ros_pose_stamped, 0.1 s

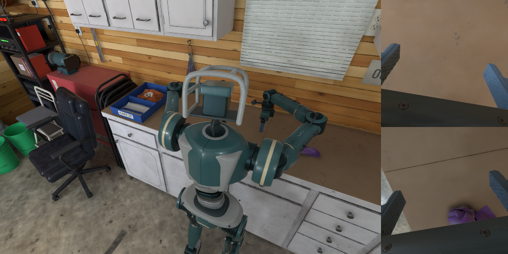R 530 -114 174, 0 1 -100, 100 3 0, 110. L 522 151 176, 0 -2 -100, 100 5 0, 110. Base. Camera -546 -232 984, 67 40 -63, 48 -88 -5
right_pose: {position: {x: 0.5298, y: -0.1144, z: 0.1745}, orientation: {x: -0.695, y: -0.719, z: -0.003, w: 0.002}}
right_gripper: {position: 0.1100}
left_pose: {position: {x: 0.5218, y: 0.1514, z: 0.1761}, orientation: {x: 0.690, y: 0.724, z: -0.008, w: 0.010}}
left_gripper: {position: 0.1097}
base: {forward: 0.0000, left: 0.0000, turn_left: 0.000}

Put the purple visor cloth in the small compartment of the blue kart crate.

right_pose: {position: {x: 0.5298, y: -0.1145, z: 0.1745}, orientation: {x: -0.695, y: -0.719, z: -0.003, w: 0.002}}
left_pose: {position: {x: 0.5218, y: 0.1513, z: 0.1761}, orientation: {x: 0.690, y: 0.724, z: -0.008, w: 0.010}}
left_gripper: {position: 0.1100}
base: {forward: 0.0017, left: -0.0328, turn_left: 0.002}
